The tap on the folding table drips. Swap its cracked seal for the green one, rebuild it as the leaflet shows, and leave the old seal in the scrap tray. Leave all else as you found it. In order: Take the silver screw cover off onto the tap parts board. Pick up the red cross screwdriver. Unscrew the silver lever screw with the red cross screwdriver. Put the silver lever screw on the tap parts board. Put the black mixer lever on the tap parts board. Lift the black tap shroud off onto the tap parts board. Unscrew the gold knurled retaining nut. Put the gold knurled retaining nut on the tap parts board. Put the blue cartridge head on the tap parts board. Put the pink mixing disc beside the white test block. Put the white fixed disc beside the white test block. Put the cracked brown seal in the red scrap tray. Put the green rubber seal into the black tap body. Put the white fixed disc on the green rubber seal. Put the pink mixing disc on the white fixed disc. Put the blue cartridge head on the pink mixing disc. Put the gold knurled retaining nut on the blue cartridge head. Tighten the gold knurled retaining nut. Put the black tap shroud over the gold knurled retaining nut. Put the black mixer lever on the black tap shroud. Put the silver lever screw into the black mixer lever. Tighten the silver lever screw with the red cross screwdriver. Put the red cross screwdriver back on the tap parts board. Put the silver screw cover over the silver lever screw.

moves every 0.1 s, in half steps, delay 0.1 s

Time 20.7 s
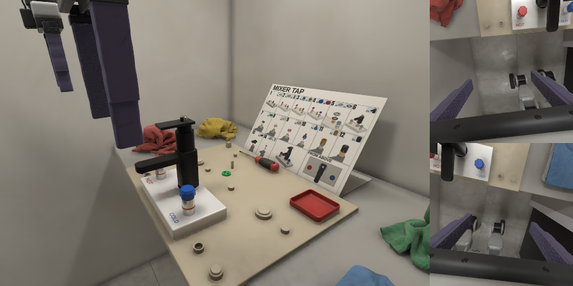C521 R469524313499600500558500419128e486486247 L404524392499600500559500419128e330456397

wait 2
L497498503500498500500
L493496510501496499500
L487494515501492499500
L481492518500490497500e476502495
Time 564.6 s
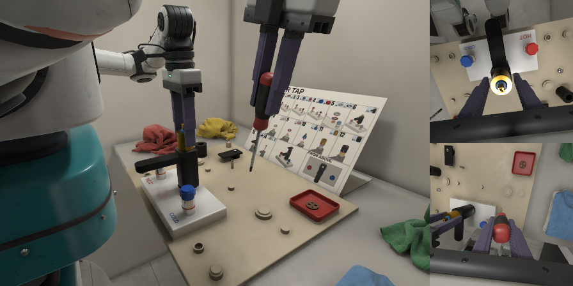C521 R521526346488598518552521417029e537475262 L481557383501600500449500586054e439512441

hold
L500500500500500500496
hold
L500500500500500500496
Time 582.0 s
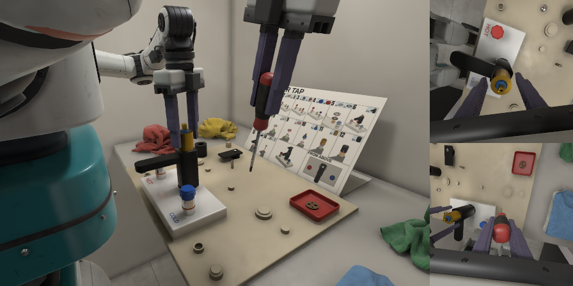C521 R521526346488598518552521417029e537475262 L481557382501600499549500587062e439514441

L500500500500470500500
L500500500500448500500
L500500500500440500500
L500500500500440500500
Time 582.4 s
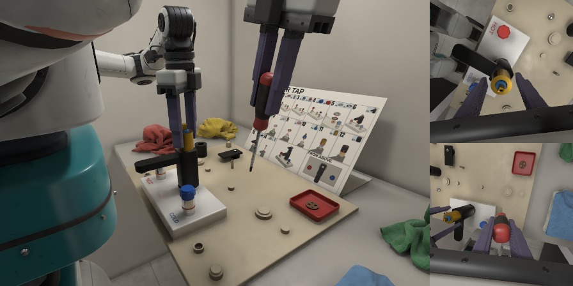C521 R521526346488598518552521417029e537475262 L481557382501600499529500596062e439514441

L500500500500440500500
L500500500499440499500
L500500500499440499500
L500500500500440500500
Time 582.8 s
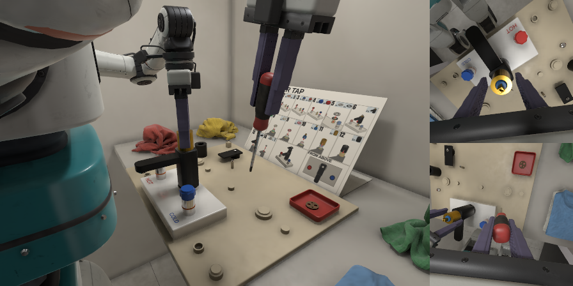C521 R521526346488598518552521417029e537475262 L481557383502600499483501599062e439514441

L500500500500440500500
L500500500500440500500
L500500500499440501500
L500500500499440501500
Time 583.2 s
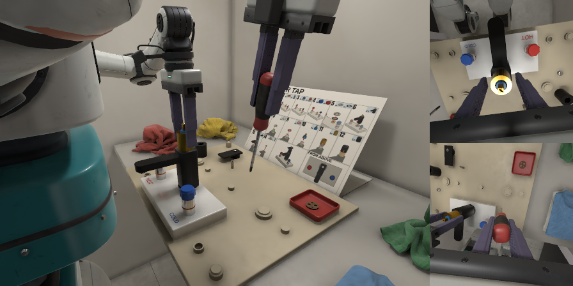C521 R521526346488598518552521417029e537475262 L481557383502600500441501581062e439514441

L500500500500440500500
L500500500500440500500
L500500500500440500500
L500500500500440500500
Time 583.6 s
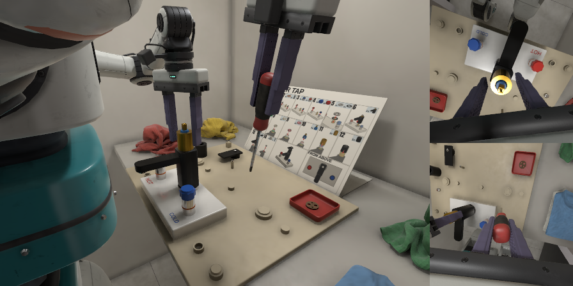C521 R521526346488598518552521417029e537475262 L480557383502600500411501545062e439515441

L500500500500440500500
L500500500500440500500
L500500500500440500500
L500500500500440500500
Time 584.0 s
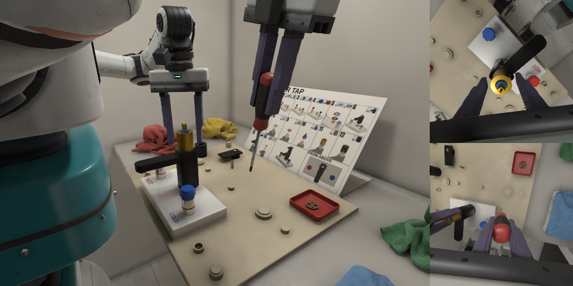C521 R521526346488598518552521417029e537475262 L480557384502600501400502500062e439515441

L500500500500440500500
L500500500500440500500
L500500500499440501500
L499500501497440500500
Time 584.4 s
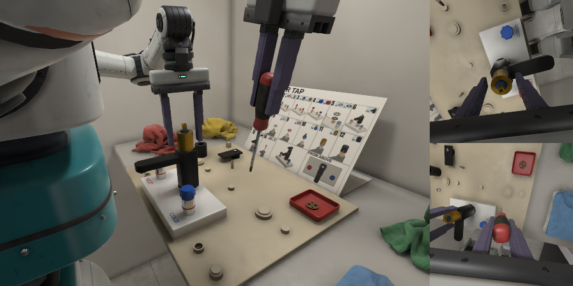C521 R521526346488598518552521417029e537475262 L479557384501600502410502456062e440515441

L499500501499440499500
L500500500500440500500
L500500500500448500500
L500500500500470500500
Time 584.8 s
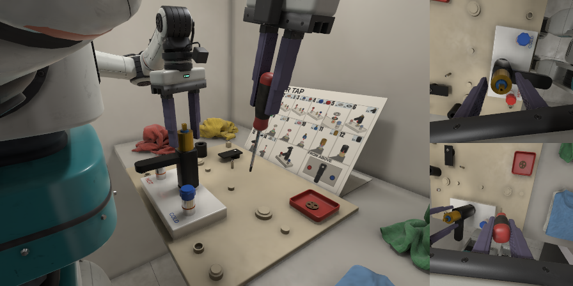C521 R521526346488598518552521417029e537475262 L479557383501600501440501420062e440515441

hold
hold
hold
hold
hold
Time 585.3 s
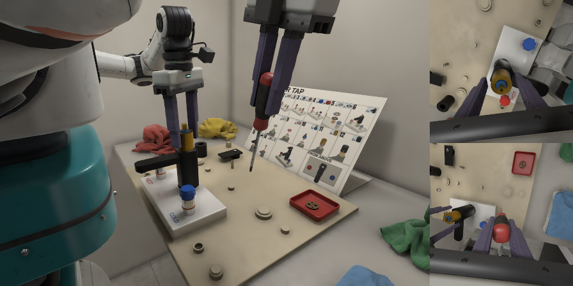C521 R521526346488598518552521417029e537475262 L479557383501600501451501413062e440515441

hold
L500500500500500500496
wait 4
L500500500500500500496
hold
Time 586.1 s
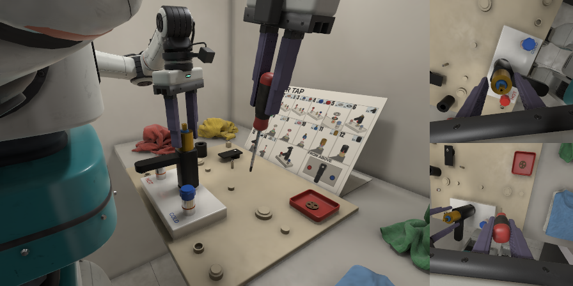C521 R521526346488598518552521417029e537475262 L479557383501600501451501413058e440515441

L500500500500500500496
hold
L500500500500500500496
hold
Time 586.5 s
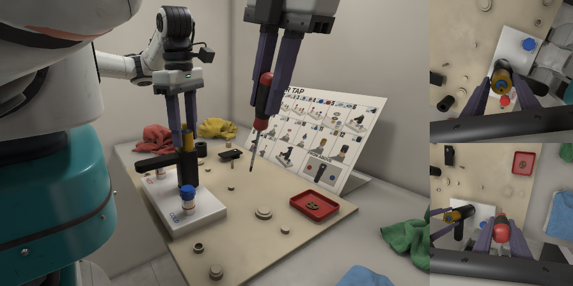C521 R521526346488598518552521417029e537475262 L479557383501600501451501413050e440515441

L500500500500500500496
hold
L500500500500500500496
hold
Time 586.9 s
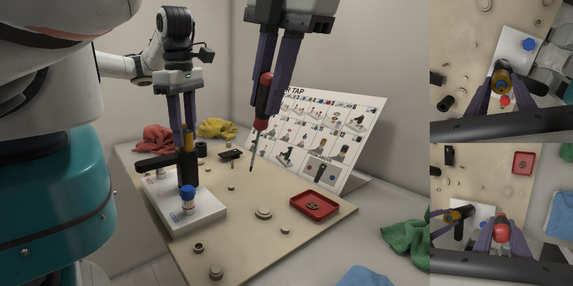C521 R521526346488598518552521417029e537475262 L479557383501600501451501413042e440515441

L500500500500500500496
hold
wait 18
L500500500500510500500
L500500500500540500500
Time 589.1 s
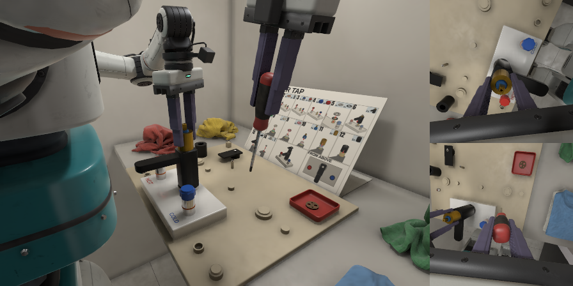C521 R521526346488598518552521417029e537475262 L479557383501600501450501413041e440515441

L499500501500566500500
L499500501501576501500
L500500500503578500500
L500500500501578499500
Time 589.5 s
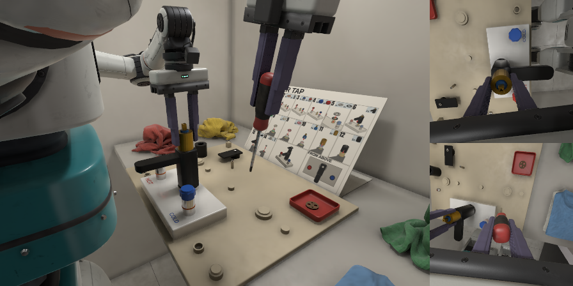C521 R521526346488598518552521417029e537475262 L479557384500600501415501447041e439515441

L501500501501578499500
L501500501501578499500
L501500501501578499500
L500500500501578499500
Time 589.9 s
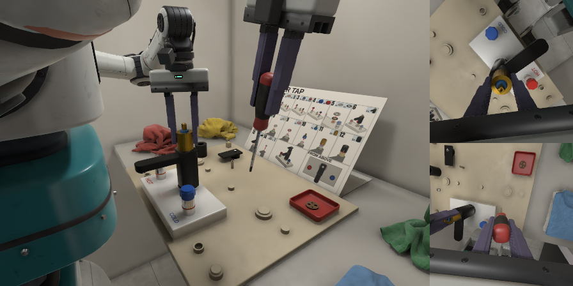C521 R521526346488598518552521417029e537475262 L480557384501600500400501505041e439515441

L500500500501578499500
L500500500501578499500
L500500500500578500500
L500500500500578500500
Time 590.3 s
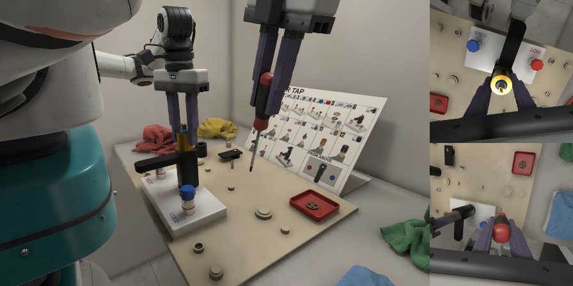C521 R521526346488598518552521417029e537475262 L480557383501600500420501560041e440515441

L500500500501578499500
L500500500501578499500
L500500500500578500500
L500500500500578500500
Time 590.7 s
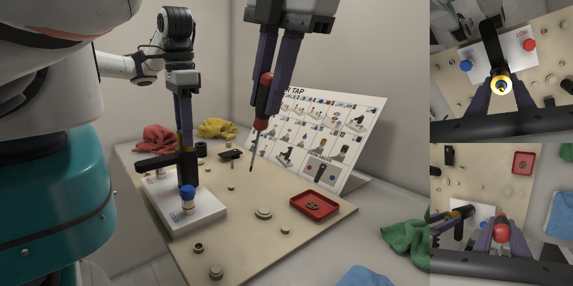C521 R521526346488598518552521417029e537475262 L481557383502600500468500595041e440515441

L499500501500578500500
L499500501500578500500
L500500500500578500500
L500500500500568500500
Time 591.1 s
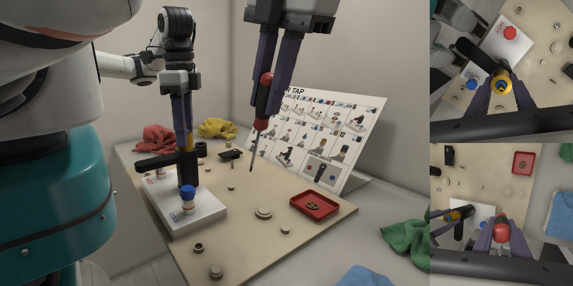C521 R521526346488598518552521417029e537475262 L481557382501600499527500596041e439515441

L500500500500538500500
hold
hold
L500500500500500500521
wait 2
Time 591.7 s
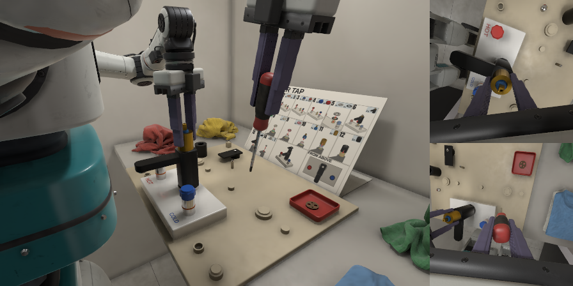C521 R521526346488598518552521417029e537475262 L481557382501600499550500587041e440515441

hold
hold
hold
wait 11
L500500500500492500500
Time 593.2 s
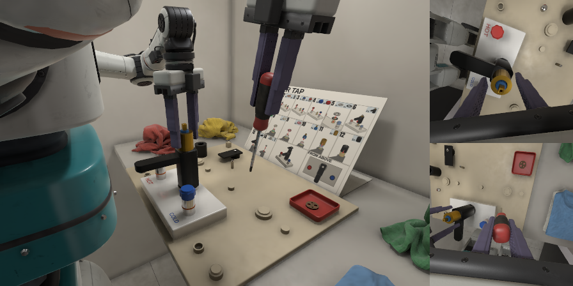C521 R521526346488598518552521417029e537475262 L480558382501600499549500587062e440515441

L500500500500470500500
L500500500500448500500
L500500500500440500500
L500500500500440500500
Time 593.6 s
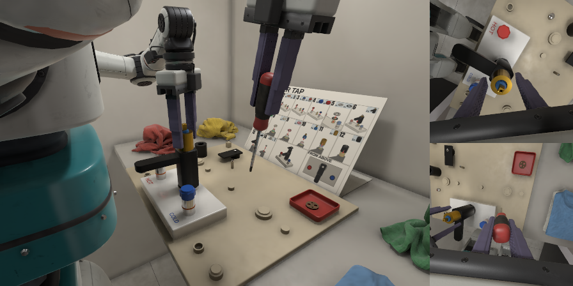C521 R521526346488598518552521417029e537475262 L481558382501600499529500596062e440515441

L499500499500440500500
L499500499500440500500
L500500500499440499500
L501500501499440499500
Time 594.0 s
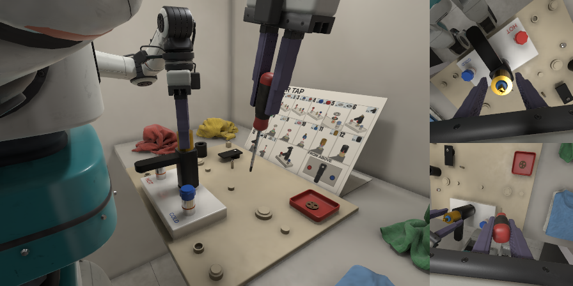C521 R521526346488598518552521417029e537475262 L481558382501600500483501599062e440515441

L501500501500440500500
L500500500499440501500
L500500500499440501500
L500500500500440500500
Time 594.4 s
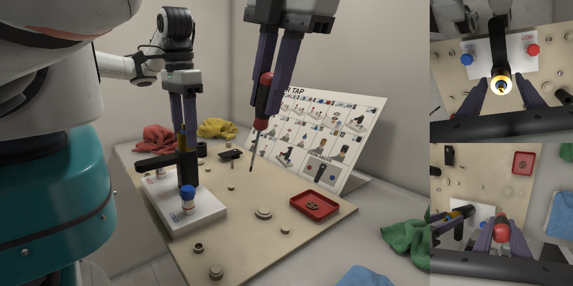C521 R521526346488598518552521417029e537475262 L481557383502600500441501581062e439515441

L499500499500440500500
L499500499500440500500
L500500500500440500500
L500500500500440500500
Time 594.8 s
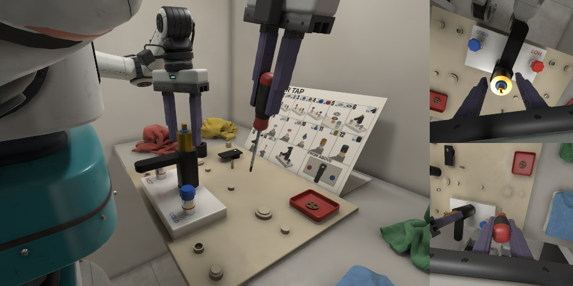C521 R521526346488598518552521417029e537475262 L480557383502600500411502545062e439516441

L500500500500440500500
L500500500500440500500
L500500500499440501500
L500500500499440501500
